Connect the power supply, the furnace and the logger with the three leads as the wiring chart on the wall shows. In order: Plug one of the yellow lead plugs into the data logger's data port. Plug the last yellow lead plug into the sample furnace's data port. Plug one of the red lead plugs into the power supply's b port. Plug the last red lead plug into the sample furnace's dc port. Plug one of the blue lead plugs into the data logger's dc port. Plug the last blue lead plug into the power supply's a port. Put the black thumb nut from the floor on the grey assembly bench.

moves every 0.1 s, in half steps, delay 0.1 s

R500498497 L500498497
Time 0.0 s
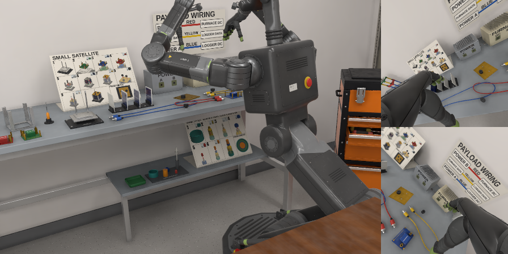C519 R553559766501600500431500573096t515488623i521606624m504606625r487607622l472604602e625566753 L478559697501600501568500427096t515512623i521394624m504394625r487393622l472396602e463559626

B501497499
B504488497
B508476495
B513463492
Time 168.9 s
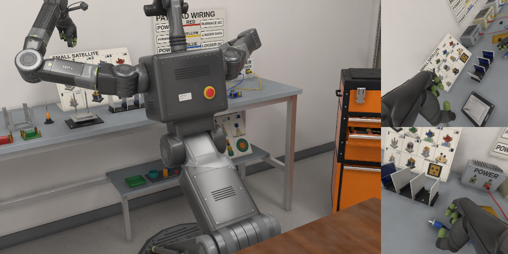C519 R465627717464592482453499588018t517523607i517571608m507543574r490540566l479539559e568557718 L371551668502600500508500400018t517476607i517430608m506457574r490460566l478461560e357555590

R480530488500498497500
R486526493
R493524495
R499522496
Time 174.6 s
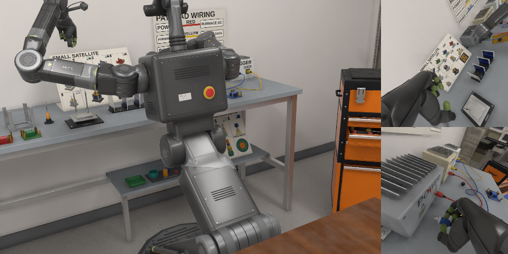C519 R460625773482594528588503547003t518533606i518558607m507544563r490542556l478542551e518559723 L371551668502600500508500400018t517476607i517430608m506457574r490460566l478461560e357555590

R492500525
R494500521501500502500
R493498516
R493498514
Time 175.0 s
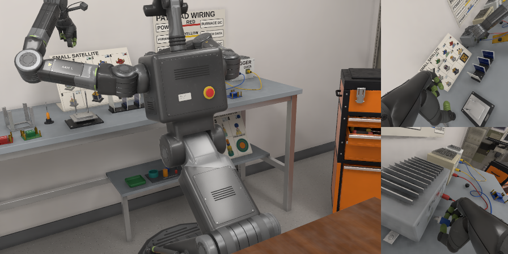C519 R457625779481594529588503548003t518533606i518558607m507544563r490542556l478542551e515560723 L371551668502600500508500400018t517476607i517430608m506457574r490460566l478461560e357555590

R495498512
R498498510
R498496507t501515492i504483489m500501500r499501499
R498496504
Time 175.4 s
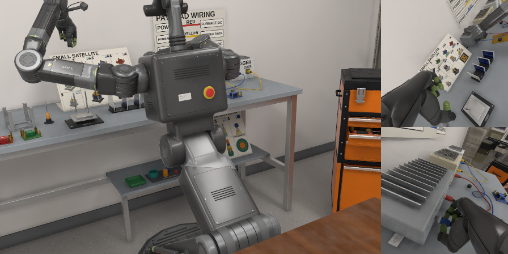C519 R456625781481594530588503548003t518533606i518558607m507544563r490542556l478542551e513561722 L371551668502600500508500400018t517476607i517430608m506457574r490460566l478461560e357555590

hold
hold
R497498505
R494498508
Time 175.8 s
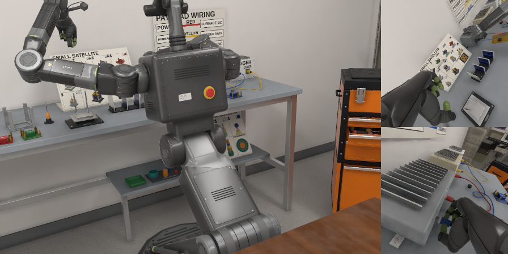C519 R456625782481593530588503548003t517533606i518558607m507545563r489543556l478542551e512562722 L371551668502600500508500400018t517476607i517430608m506457574r490460566l478461560e357555590

R492498509
R492496512
R490498513
R489498515
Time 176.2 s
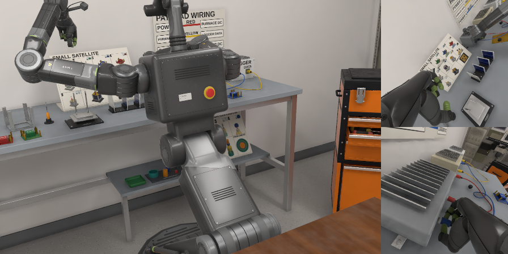C519 R455625783481593530588503548003t516534606i518558607m507545563r489543556l478542551e510562722 L372551668502600500508500400018t517476607i517430608m506457574r490460566l478461560e357555590

R489498515
R490498513t503516491i503483490
hold
hold
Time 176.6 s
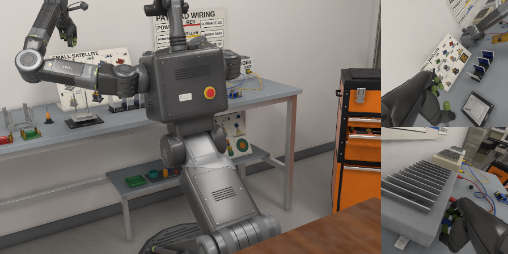C519 R454625784481593530588503548003t515534605i519559608m507545563r489543556l478542551e508563721 L372551668502600501508500400018t517476607i517430608m506457574r490460566l478461560e357555590

R497498505
R500498500
hold
R498498501
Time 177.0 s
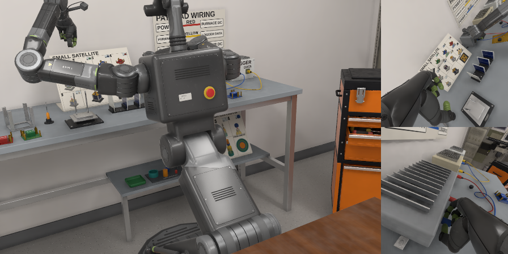C519 R454625784481593530588503548003t516534605i520559608m507545563r489543556l478542551e509563722 L371551668502600500508500400018t517476607i517430608m506457574r490460566l478461560e357555590

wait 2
R502498499
R503498497
R503498497
R503498497
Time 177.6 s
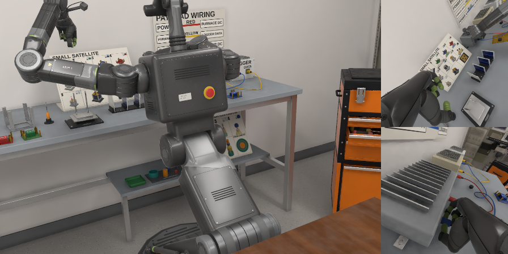C519 R454625784481593530588503548003t516534605i520559608m507545563r489543556l478542551e510563722 L371551668502600500508500400018t517476607i517430608m506457574r490460566l478461560e357555590

hold
R503498500t502512495i501486493
Rt500504498i500495498
Rt500499500i501500500
Rt500499500i500501500
Rt500498500i500501499
Rt500497500i500502499
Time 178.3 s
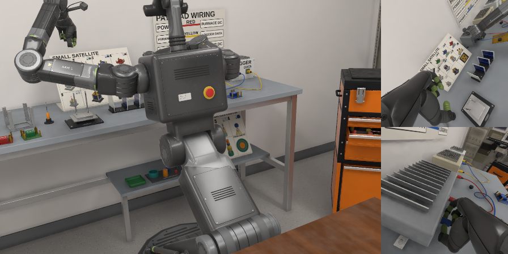C519 R454625784481593530588503548006t516533606i520561609m507545563r489543556l478542551e510562722 L371551668502600500508500400018t517476607i517430608m506457574r490460566l478461560e357555590

Rt500494501i500506500m500499502r500499501l500499501
Rt500491501i498509500m500499505r500499502
Rm500500506r500498506l501498505
Rt500498500i498503500m500500506r500499504l501499503
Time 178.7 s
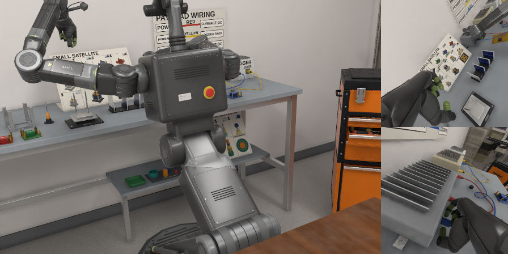C519 R454625784481593530588503548017t516524607i519569608m507544567r490542557l478541552e510562722 L371551668502600500508500400018t517476607i517430608m506457574r490460566l478461560e357555590

R503494497m500500505l501499505
R507478489i499500500m500499504r501498503l501499504
R516458479m499499503r501498503l501499504
R534438466r500499503l500500502
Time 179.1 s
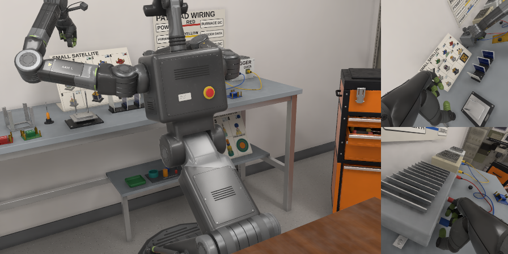C519 R455623783481593530588503548018t516524607i517570608m507544573r490540563l479539558e511561722 L371551668502600500508500400018t517476607i517430608m506457574r490460566l478461560e357555590

R553426458m500500501
R573430459r500501501e585440501
R582442467r500501501
R571460479r500501501
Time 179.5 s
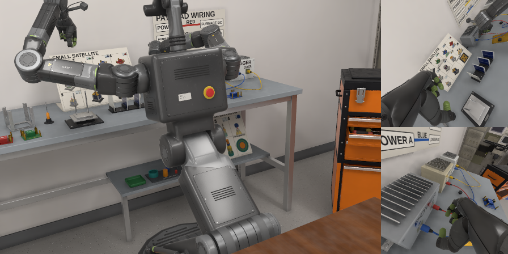C519 R466609775480593530587503548018t516524607i517570608m506543574r490540565l478539559e524551723 L371551668502600500508500400018t517476607i517430608m506457574r490460566l478461560e357555590

R549474487
R526486494r500500501
R512494498
hold
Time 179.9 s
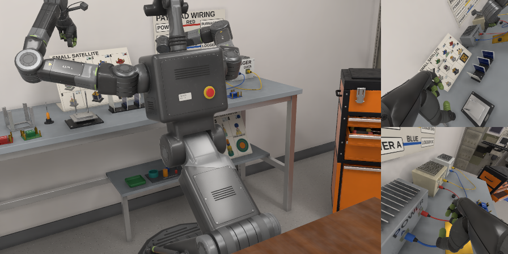C519 R474605773480593530587503548018t516524607i517570608m506544574r490540566l478539559e535546722 L371551668502600500508500400018t517476607i517430608m506457574r490460566l478461560e357555590

hold
hold
Re496492498
Re491472489
Re483456483
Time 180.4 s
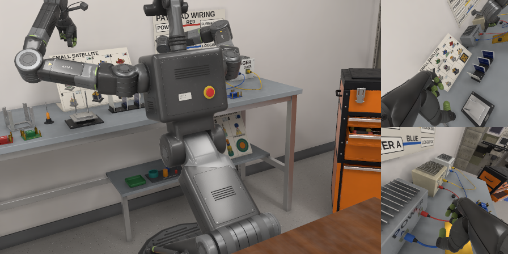C519 R474605773481593530588503548018t516524607i517570608m506544574r490540566l478539559e535546722 L371551668502600500508500400018t517476607i517430608m506457574r490460566l478461560e357555590

Re478452480
Re476454478
Re475454477
R518492493497500500500
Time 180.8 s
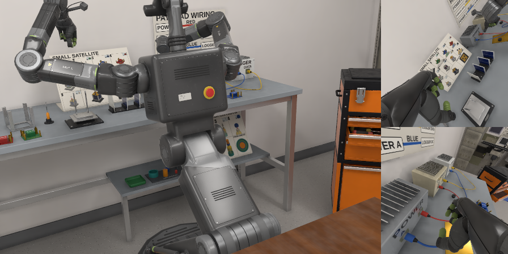C519 R474605773481593530588503548018t516524607i517570608m506544574r490540566l478539559e531537719 L371551668502600500508500400018t517476607i517430608m506457574r490460566l478461560e357555590

R545484485492498499500e546492498
R580478477485496497500e599518508
R610468472479494497500e626520500
R629462467476492497500
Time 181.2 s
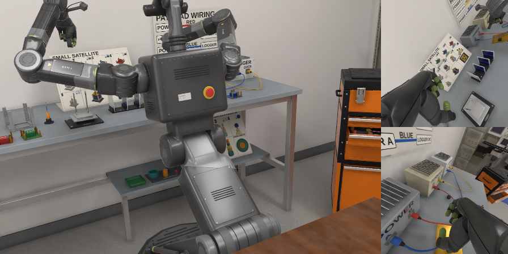C519 R484602769481595523587505550018t516524607i517570608m506544574r490540566l478539559e539534717 L371551668502600500508500400018t517476607i517430608m506457574r490460566l478461560e357555590

R634458463475492495500
R638464459474492494500
R638472459472492495500
R641482459473492496500
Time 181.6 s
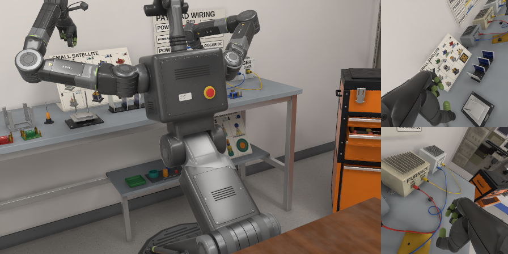C519 R511595761483598506584512553018t516524607i517570608m506544574r490540566l478539559e566536712 L371551668502600500508500400018t517476607i517430608m506457574r490460566l478461560e357555590

R642488461473492496500e613560451
R645500461479494500500e609582447
R643512458485494504500e609608437
R641528453489494509500e601626425
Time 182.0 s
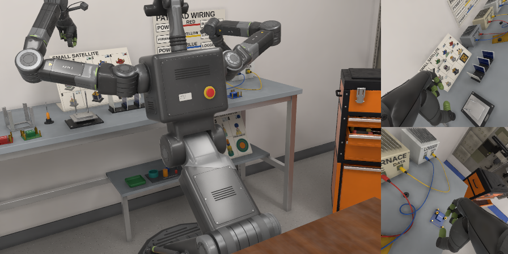C519 R539594753483598489581520555018t516524607i517570608m506544574r490540566l478539559e589547701 L372551668502600500508500400018t517476607i517430608m506457574r490460566l478461560e357555590

R643538449491496511500
R639546450491496511500
R635548451491496511500e552604404
R630552452491496511500e544572392
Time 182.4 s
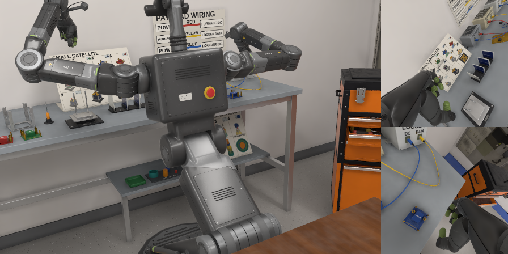C519 R566601743475595482577530556018t516524607i517570608m506544574r490540566l478539559e607573685 L372551668502600500508500400018t517476607i517430608m506457574r490460566l478461560e357555590

R629556451491496511500e539538385
R616568451491494511500e532514389
R600588451492490509500e527494393
R576604451495486507500e517494402
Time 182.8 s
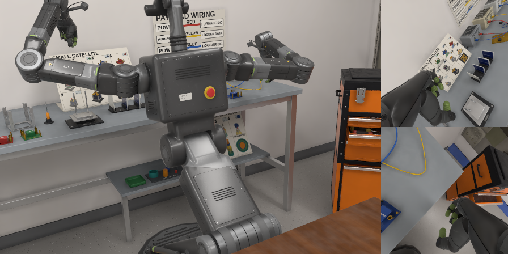C519 R590614733468591475572540557018t516524607i517570608m506544574r490540566l478539559e615583663 L372551668502600500508500400018t517476607i517430608m506457574r490460566l478461560e357555590

R553622448495482504500e508504417
R527632448497480503500e501518433
R508640451498478501500e499518446
R497638453498480501500e498518460
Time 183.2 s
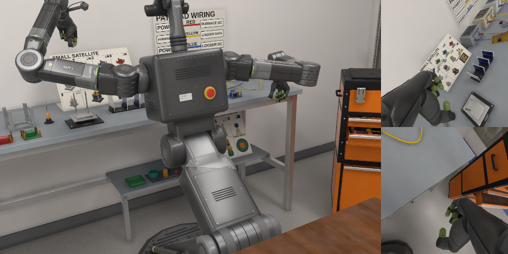C519 R600639723469589468563545564018t516524607i517570608m506544574r490540566l478539559e617584646 L372551668502600500508500400018t517476607i517430608m506457574r490460566l478461560e357555590

R488636452498480501500e498514473
R484634456498480501500e498516486
R478634458498480501500e496520498 Le500500503
R478608468500484500500e495522507
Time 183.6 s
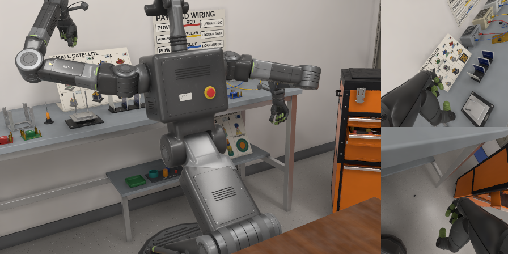C519 R598667713473588462552547571018t516524607i517570608m506544574r490540566l478539559e616587640 L372551668502600500508500400018t517476607i517430608m506457574r490460566l478461560e357555590

R486562483
R492530491500496500500
R493514495
R493514495500498500500
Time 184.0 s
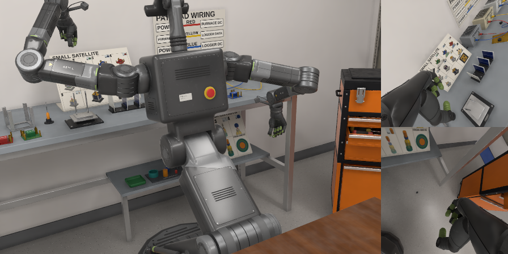C519 R595679709475588460548547574018t516524607i517570608m506544574r490540566l478539559e616590642 L372551668502600500508500400018t517476607i517430608m506457574r490460566l478461560e357555591

R495514497
R496514495500498500500
R496514495500498500500
R495516494500498500500e497510497
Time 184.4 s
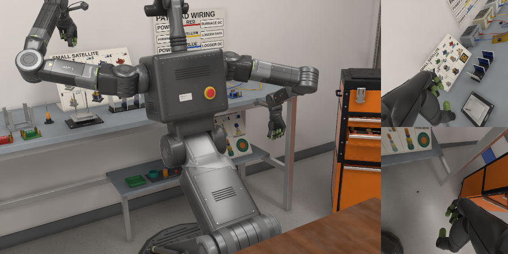C519 R595682708475588460547547575018t516524607i517570608m506544574r490540566l478539559e616590643 L372551668502600500508500400018t517476607i517430608m506457574r490460566l478461560e357555590

R493516495
R493516495500498500500
R493516495500496500500
R495514497
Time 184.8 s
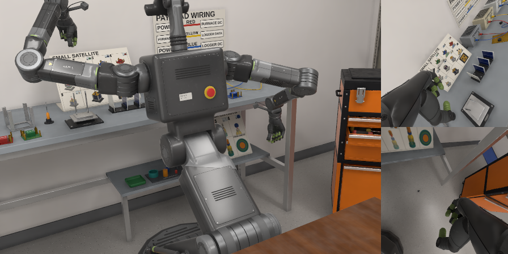C519 R594686707476588459545547576018t516524607i517570608m506544574r490540566l478539559e615592643 L372551668502600500508500400018t517476607i517430608m506457574r490460566l478461560e357555590

R509508498502500496500e507472520
R520500504505500493500e512416566 Le500504503
R504508502503498497500e505388614
R470534489498494504500e486418635
